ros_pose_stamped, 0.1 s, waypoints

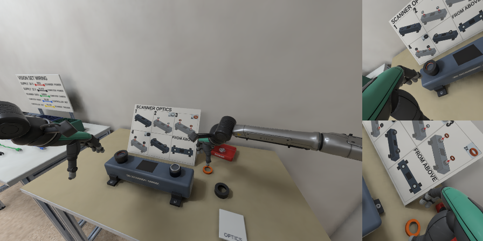R 602 -44 102, -1 0 -100, 94 35 0, 66, tips 15 6 124, 23 87 125, 7 88 125, -10 41 66, -22 39 59. L 442 354 194, 0 0 -100, -100 0 0, 96, tips 15 12 123, 21 -106 124, 4 -106 125, -13 -107 122, -28 -104 102. Base. Camera 159 9 476, 91 10 -40, 10 -100 -1
right_pose: {position: {x: 0.6022, y: -0.0443, z: 0.1020}, orientation: {x: -0.572, y: -0.820, z: 0.001, w: 0.002}}
right_gripper: {position: 0.0659}
right_thumb: {thumb_x: 0.0153, thumb_y: 0.0064, thumb_z: 0.1244}
right_index: {index_x: 0.0234, index_y: 0.0871, index_z: 0.1254}
right_middle: {middle_x: 0.0066, middle_y: 0.0875, middle_z: 0.1250}
right_ring: {ring_x: -0.0096, ring_y: 0.0406, ring_z: 0.0655}
right_little: {little_x: -0.0217, little_y: 0.0391, little_z: 0.0588}
left_pose: {position: {x: 0.4419, y: 0.3539, z: 0.1936}, orientation: {x: 0.707, y: -0.707, z: 0.000, w: 0.000}}
left_gripper: {position: 0.0960}
left_thumb: {thumb_x: 0.0151, thumb_y: 0.0120, thumb_z: 0.1231}
left_index: {index_x: 0.0211, index_y: -0.1057, index_z: 0.1242}
left_middle: {middle_x: 0.0040, middle_y: -0.1062, middle_z: 0.1253}
left_ring: {ring_x: -0.0125, ring_y: -0.1069, ring_z: 0.1215}
left_little: {little_x: -0.0281, little_y: -0.1044, little_z: 0.1022}
base: {forward: 0.0000, left: 0.0000, turn_left: 0.000}

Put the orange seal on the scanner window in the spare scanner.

right_pose: {position: {x: 0.6210, y: -0.0697, z: 0.0535}, orientation: {x: -0.570, y: -0.821, z: 0.000, w: 0.001}}
right_gripper: {position: 0.0661}
right_thumb: {thumb_x: 0.0144, thumb_y: 0.0062, thumb_z: 0.1243}
right_index: {index_x: 0.0234, index_y: 0.0870, index_z: 0.1254}
right_middle: {middle_x: 0.0067, middle_y: 0.0879, middle_z: 0.1251}
right_ring: {ring_x: -0.0096, ring_y: 0.0406, ring_z: 0.0657}
right_little: {little_x: -0.0215, little_y: 0.0392, little_z: 0.0592}
left_pose: {position: {x: 0.4421, y: 0.3543, z: 0.1931}, orientation: {x: 0.707, y: -0.707, z: 0.000, w: 0.000}}
base: {forward: -0.0001, left: -0.0002, turn_left: 0.000}
